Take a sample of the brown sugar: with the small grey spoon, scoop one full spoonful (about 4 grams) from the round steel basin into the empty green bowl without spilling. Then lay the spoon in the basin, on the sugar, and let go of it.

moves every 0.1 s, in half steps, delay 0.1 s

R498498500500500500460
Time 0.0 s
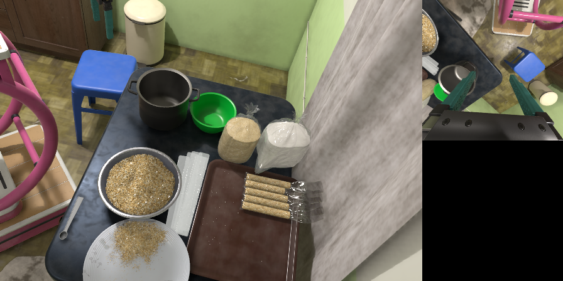C552 R443680483500600500441499581080e390536470

R497502488498498500460
R495508470496496500460
R494518438494492501500
R495530408492488501471
R494540388488484501500
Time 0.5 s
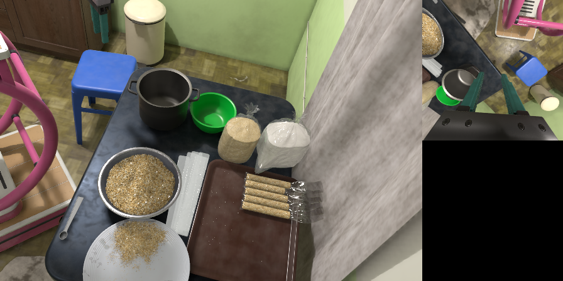C552 R442683474499600497438502578037e392536469

R494544380486482503500
R493546378486482503500
R493544378484482504500
R494546380484480504500
R494546382484480506500
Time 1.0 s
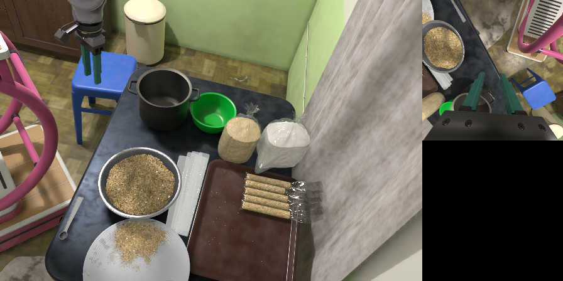C552 R441696442497599485426508566036e406543463

R494548382483478506500
R494548384483478506500
R494548384483478508500
R494548386481478508500
R496552388481476510500
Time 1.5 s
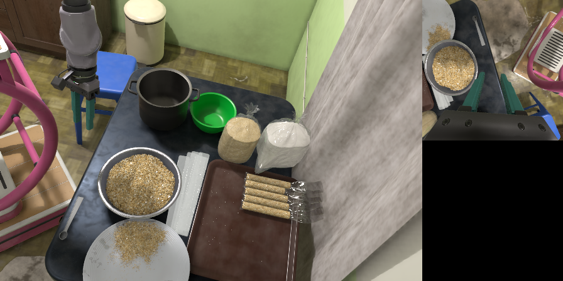C552 R440710411495595471413510549036e424556458

R496558388479474512500
R494566388477472514500
R495570396476470517500
R496574406478472516500
R496576418479476514500
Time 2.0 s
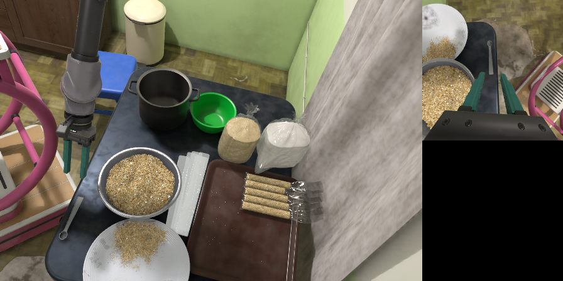C552 R438728382491587452403504525036e446586462

R495576436485482510500
R498570460490490505500
R500554482
R502534496
R500518502
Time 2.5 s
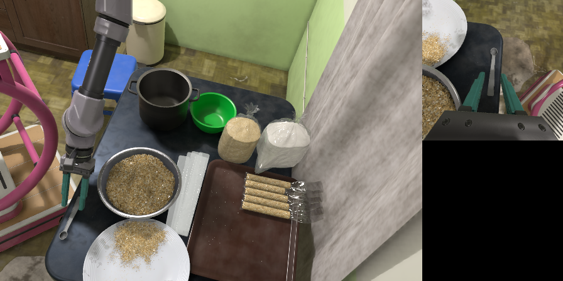C552 R438746370491582443401499514036e456619466

R500506502
hold
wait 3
R498496500
R496494500
hold
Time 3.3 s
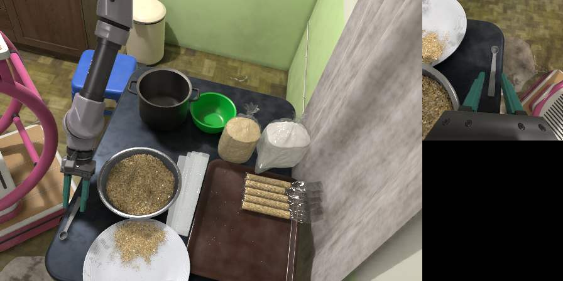C552 R438748370491582443401499514036e456622467

hold
hold
R498504500
R498514500
R500520500
R500518500
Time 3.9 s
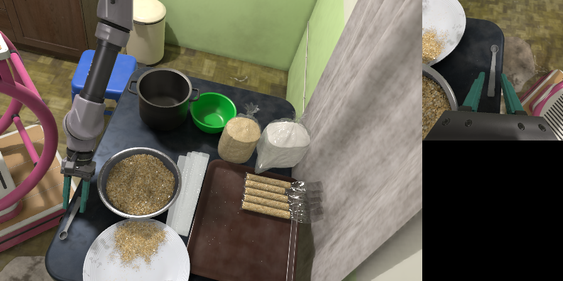C552 R438750370491582443401499514036e457623467

R498510500
hold
R496502498
R498498500
hold
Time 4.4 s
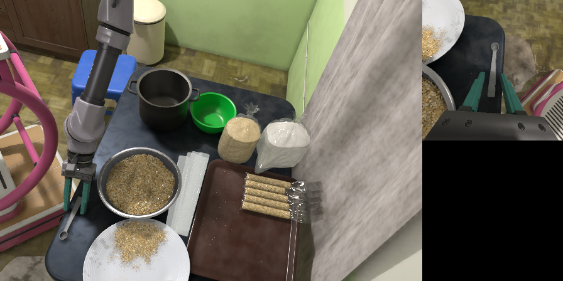C552 R438751370491582443401499514036e457626467

hold
hold
R498496500500500500464
hold
R498496500
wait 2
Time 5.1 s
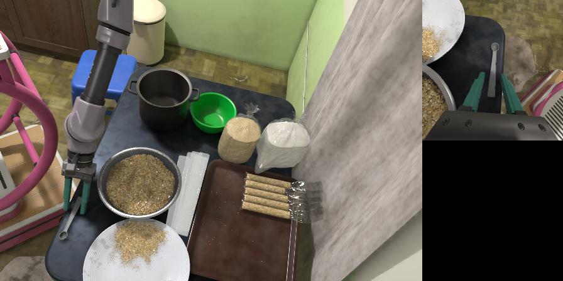C552 R438751370491582443401499514022e457625467

hold
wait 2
R502478504502500500500
R507456507504500500500
R514432519512498499500
R523420530520498498500
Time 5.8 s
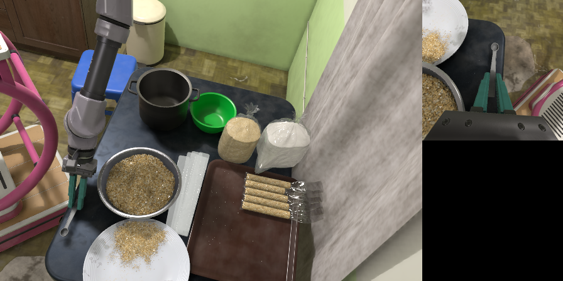C552 R439746371491583445401499514013e456619466

R534418541526500497500
R543424550528498497500
R556432557530498495500
R565438562530498495500
R571450565530498497500
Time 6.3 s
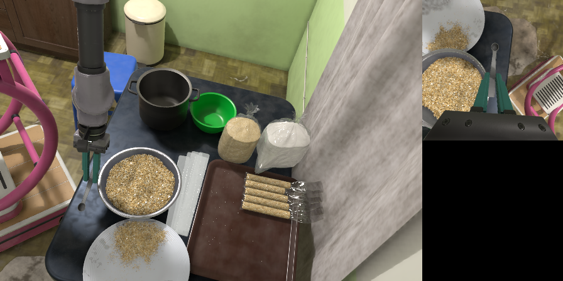C552 R451726384495594466401499512013e442579441

R572462571528498497500
R574476575528498495500
R574488579530498495500
R574498577530498497500
R572506573526498497500
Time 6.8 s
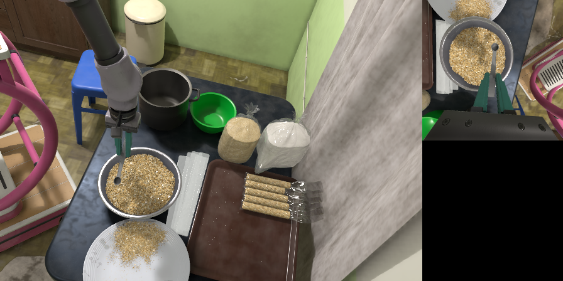C552 R471719402498599490400499510013e427569417

R558510560522498498500
R543510542516498496500
R522504520
R507500509
R498498502502500500500
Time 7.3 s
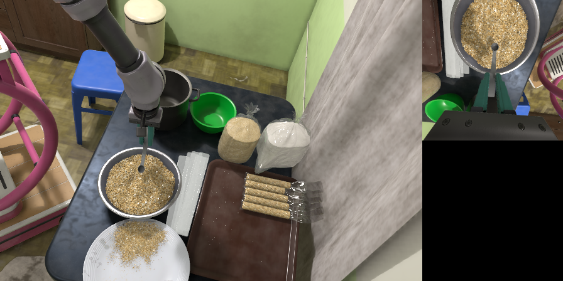C552 R483721413500600503400500508013e429577408

hold
hold
hold
hold
R498506496
R499518490
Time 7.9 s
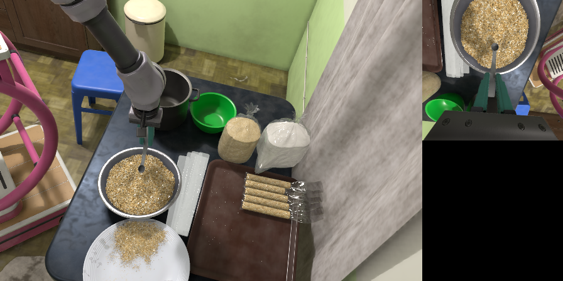C552 R482721413500600504400499508013e429577408

R498536482498500500500
R497546474496500500500
R499548474492500499500
R498542476486500499500
R495536474478500502500
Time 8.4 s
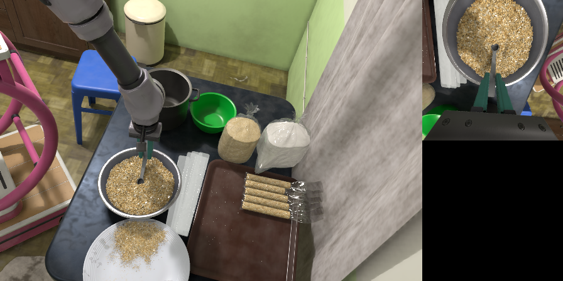C552 R483733408499600500400499508013e433584407

R495528470470500503500
R495518470464500502500
R495508472462500502500
R498494476462500504500
R500480480462500504500
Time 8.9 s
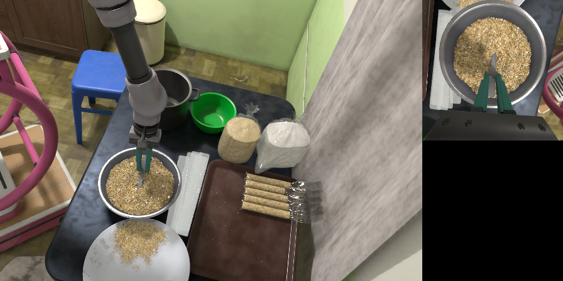C552 R482739401497596473400499509013e445589430

R498468484466500501500
R496462484472500501500
R496458482482500502500
R496458482488500501500
R496466482
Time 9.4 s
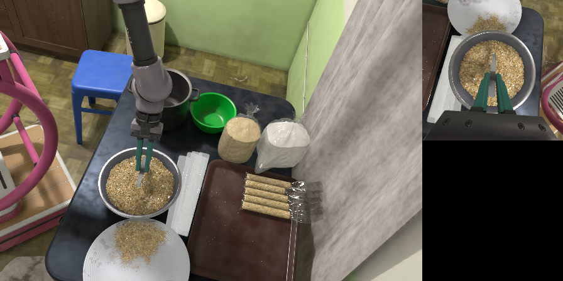C552 R482731396495587451400499509013e448591455

R497480490
R497490492
hold
R498496500498500500500
hold
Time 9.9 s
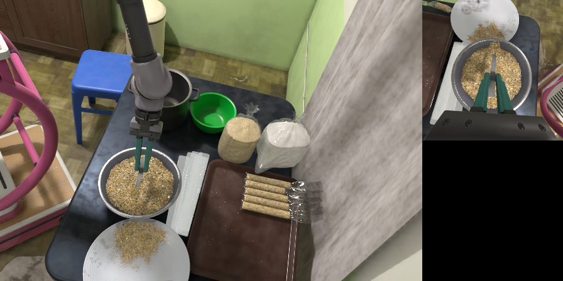C552 R482728394495586449400499509013e447588455

hold
hold
hold
hold
R500496504
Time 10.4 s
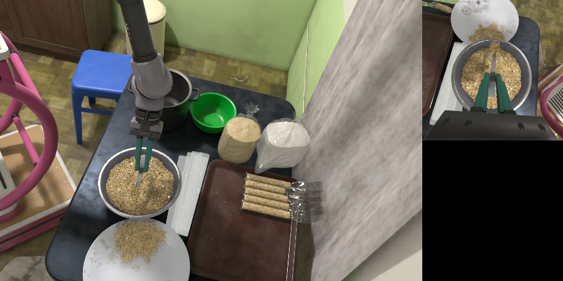C552 R482728394495586449400499509013e447588456

R503494510
R508488517
R512484523500502500500
R519480530
R524476536
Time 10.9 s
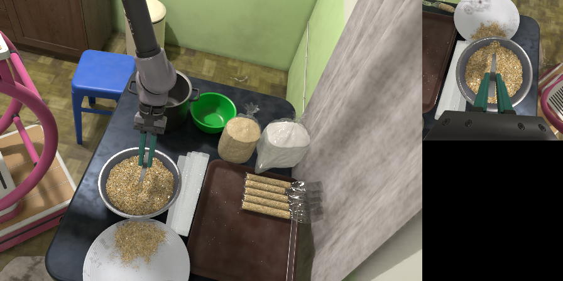C552 R484725398495586449400499509013e447587457

R524474538
R526472538
R526472540
R526472540
R526474540500498500500
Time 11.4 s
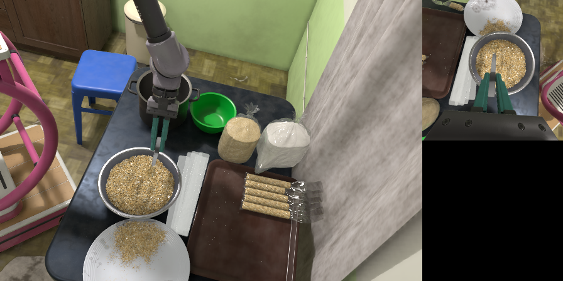C552 R492719408494586449400499509013e445584460

R526474542
R527474544500498500500
R527476544500498500500
R526478542500496500500
R526478542
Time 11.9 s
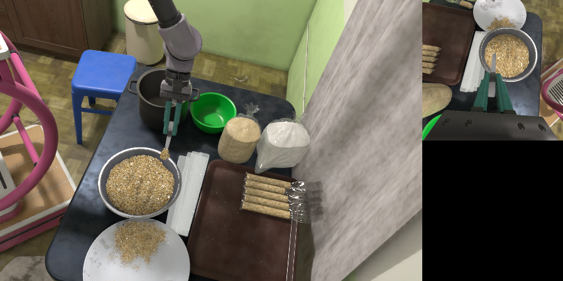C552 R499713419495586449400499507013e444582465

R527478544500496500500
R525480544500496500500
R525482544500496498500
R527482545500494498500
R525484546500494500500
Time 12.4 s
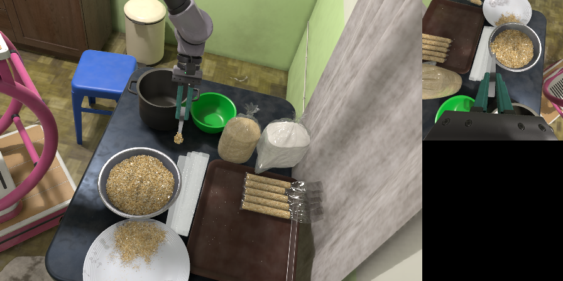C552 R507709431498586448400499504013e443582469

R525486544500494500500
R525486546500494500500
R525488546500492500500
R525490546500492500500
R525494548500492500500
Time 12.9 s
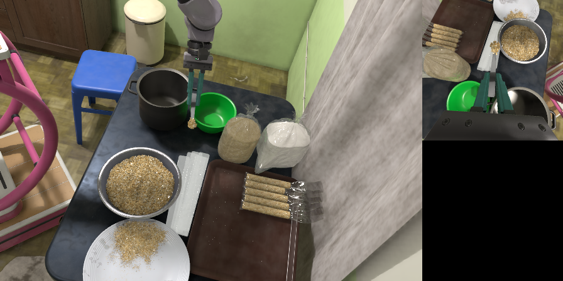C552 R514706443500586448400499497013e443584474

R525494550500492498500
R523496550500490498500
R521500550500490500500
R521504550500490500500
R519508548500488500500
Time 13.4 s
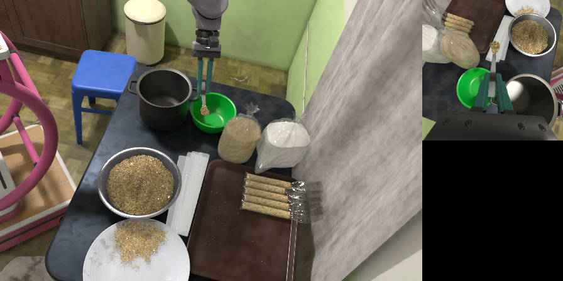C552 R521706456505586449401499489013e444588480

R517510549502488498500
R517514549502488498500
R517518547500488500500
R517520547500488500500
R515522545500488500500
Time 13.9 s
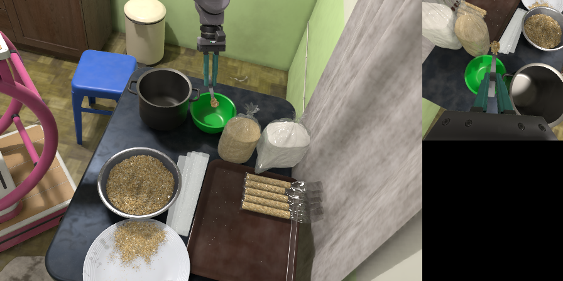C552 R526711468510586450402499478013e445594485

R512520543500486498500
R510524541500486498500
R510526539500488498500
R510530537500490500500
R507526533500490500500
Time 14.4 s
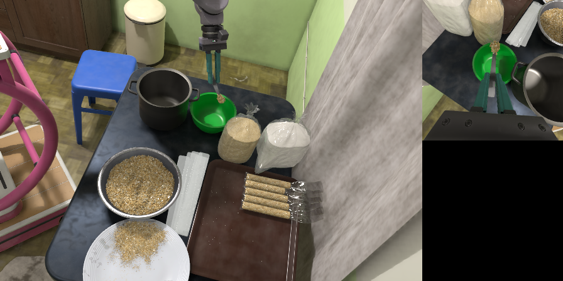C552 R530718479516586451406499467013e446601491

R505522528500492500500
R502514520500494498500
R499506512
R499500506500498500500
hold
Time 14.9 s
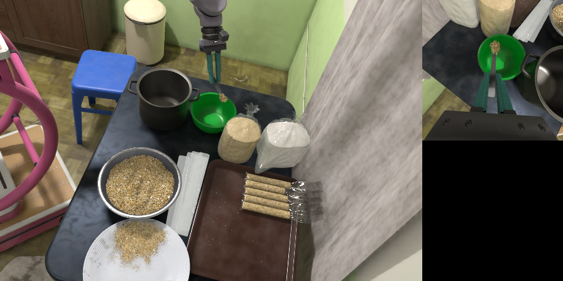C552 R531723485519586452407500462013e446607494

hold
hold
R502498502499512492500
R508502501498526482500
R516506502497542470500
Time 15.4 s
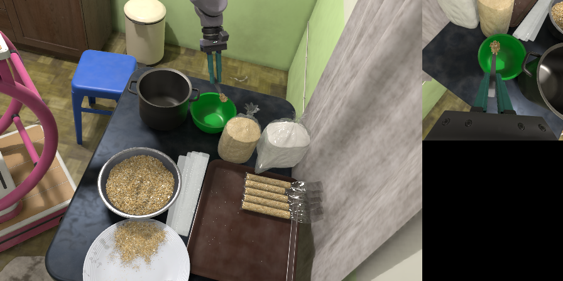C552 R532724485519585451405503467013e446608495

R524506502497556456500
R528506499496564446500
R530502495498564440500
R529498489497562436500
R527492485499558434500
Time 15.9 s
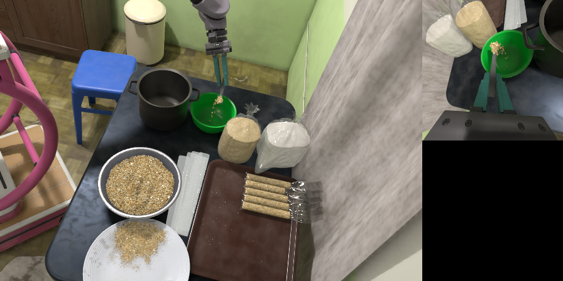C552 R540726484525574437412545518013e445623504

R522488482501554432500
R520484480503552427500
R514480478504550425500
R508480479506546425500
R500476478508542423500
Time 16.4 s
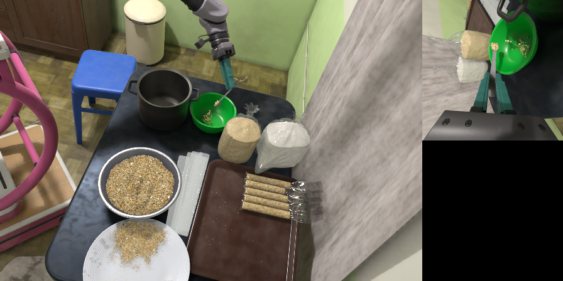C552 R546722479534557425474582550013e442637511

R494474479508540421500
R486474481510536421500
R480478482510532421500
R472480485512528418500
R468484485514524418500
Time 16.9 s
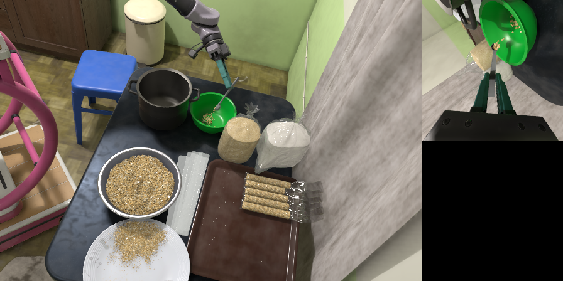C552 R543717474541536416549568554013e435643521

R467490487512520422500
R467492489511516431500
R477494494507510453500
R490496499504504479500
R504500500497498512500
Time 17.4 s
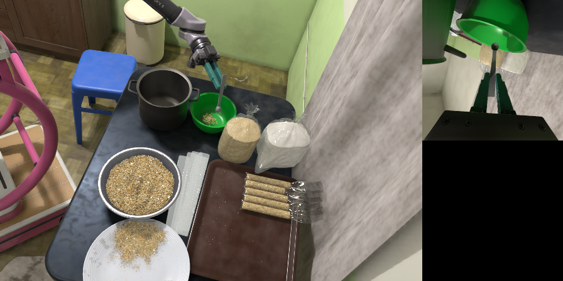C552 R536715471545520413584524549013e424653531

R517498506492492541500
R529502509489484569500
R534508515487478588500
R532514517486470594500
R526516521486464596500
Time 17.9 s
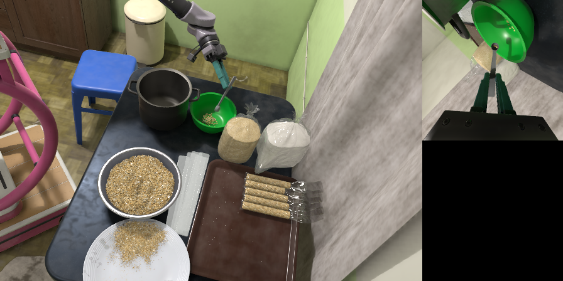C552 R542716473542533415559561553013e432646524

R516518522488460596500
R506520523490456594500
R495520525491450589500
R487518528493444587500
R478516524495442585500
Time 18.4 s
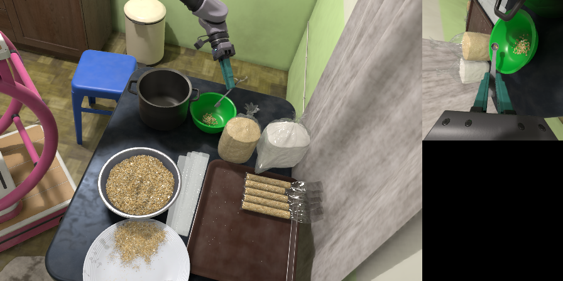C552 R545723480533559426462580547013e441637512

R472510521496438581500
R466502520498434579500
R461494516502430576500
R461486510503428570500
R462480506504432560500
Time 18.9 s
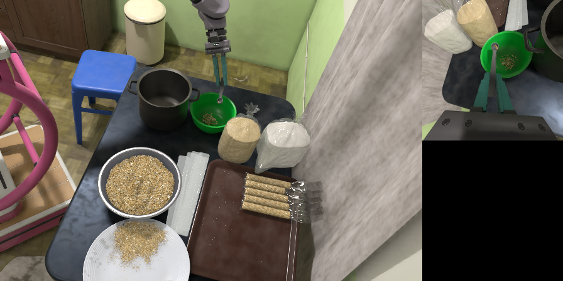C552 R537725485522578442404528501013e445622504

R470482503505446546500
R478484500503464532500
R488490499502482516500
hold
hold
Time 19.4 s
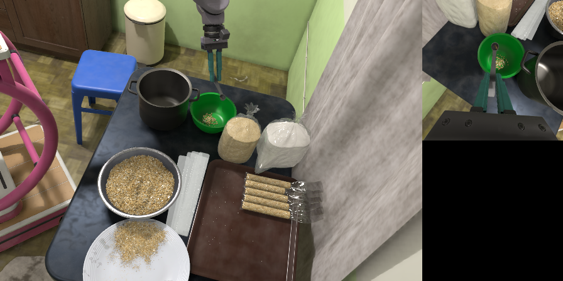C552 R531722486516586451406499467013e446609495

R498496498500500500500
hold
hold
R493486489500504500500
R489472473502508500500
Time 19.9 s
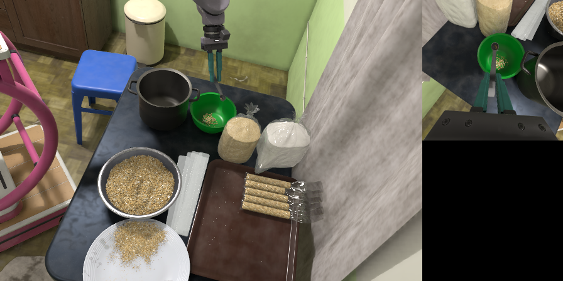C552 R532722486516586451406499467013e447609495

R483452450502516500500
R473440430502522500500
R467438415502526500500
R464444405500526502500
R457456398500526502500
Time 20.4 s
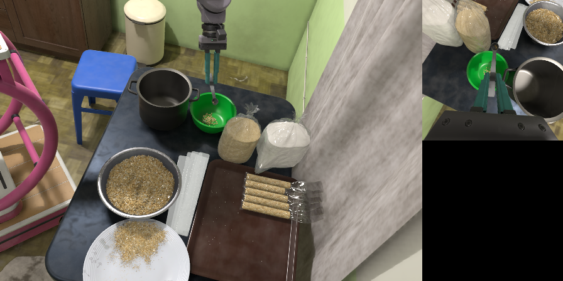C552 R526710468508587451401500484013e445596487

R451468394502524500500
R447482391502522500500
R445494395502520500500
R439508400502516500500
R435516400502512500500
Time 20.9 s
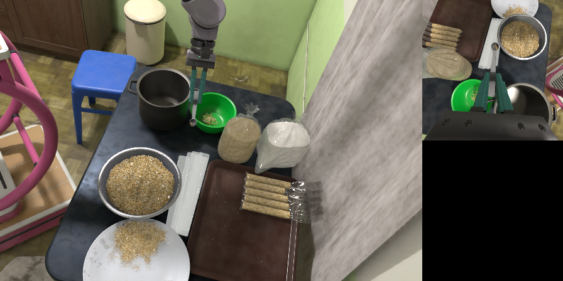C552 R513705440498587452400500504013e443584474

R434524404502510500500
R436530408502508500500
R436536410502506500500
R437540412
R437544418
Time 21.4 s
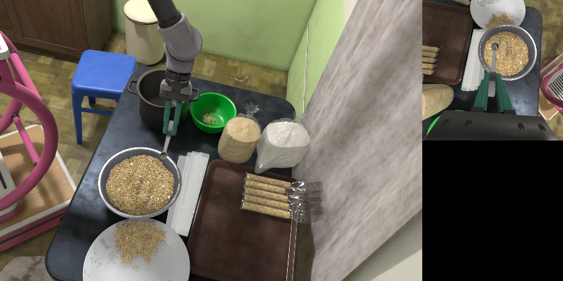C552 R497714415494588454401499511013e443580461

R438548424498498500500
R443560434494496501500
R452570445490496501500
R466568463488498501500
R479558476488498501500
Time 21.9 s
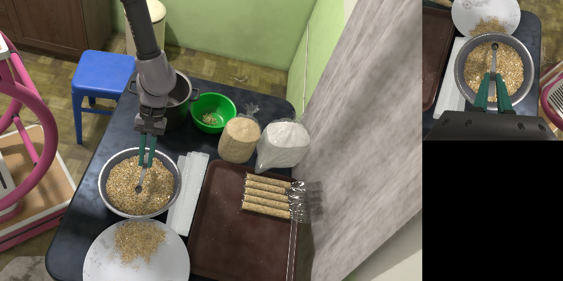C552 R483730397494586450400499510013e448589457

R489544489490498501500
R496532496492500499500
R498520502494500499500
R498510500
R498502500
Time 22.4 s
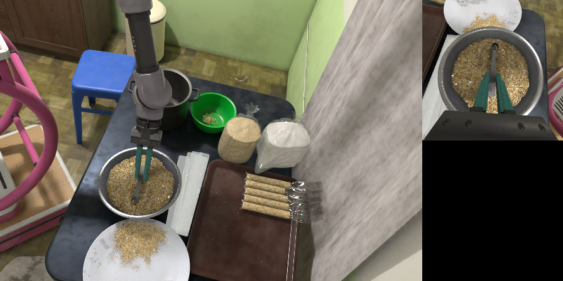C552 R481741395494582443400499509013e452603466

hold
hold
hold
R498498500500500500516
hold
hold
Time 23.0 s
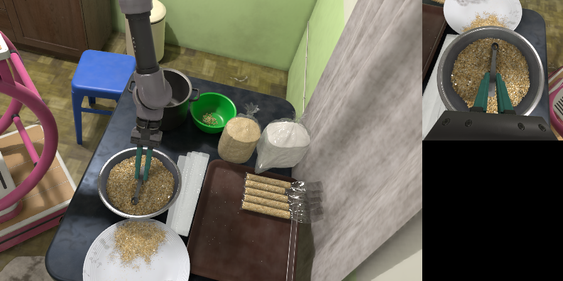C552 R481741395494582443400499509013e453604466

hold
R498496500
R500486504
R501474506500500500520
R499454510
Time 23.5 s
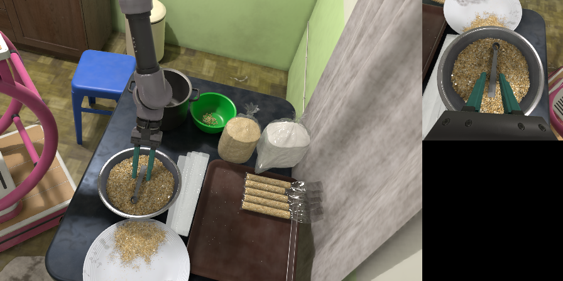C552 R481740395494582443400499509029e452603466

R497436514
R500416520
R500404524
R503394526
R503392528
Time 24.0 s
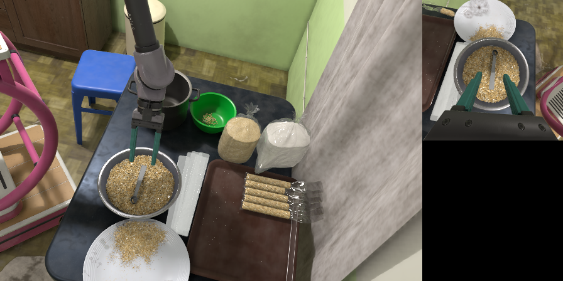C552 R482723399494582443400499509049e446587467

R500408524
R500430520
R499458510
R498482504
hold
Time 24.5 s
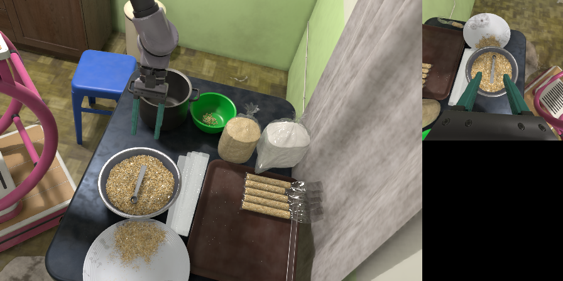C552 R483702405494582443400499509049e436571467

hold
hold
hold
hold
hold
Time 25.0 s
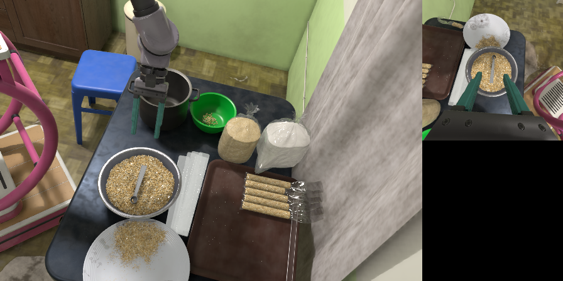C552 R483702405494582443400499509049e436571467

hold
hold
hold
hold
hold
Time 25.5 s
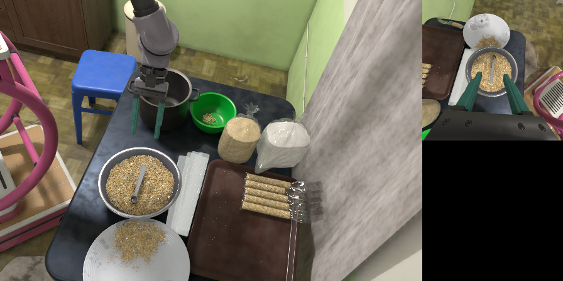C552 R483702405494582443400499509049e436571467

hold
hold
hold
hold
hold
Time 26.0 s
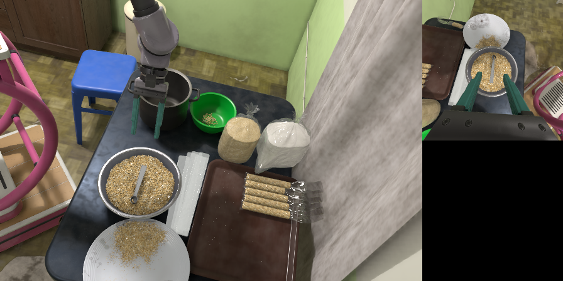C552 R483702405494582443400499509049e436571467

done
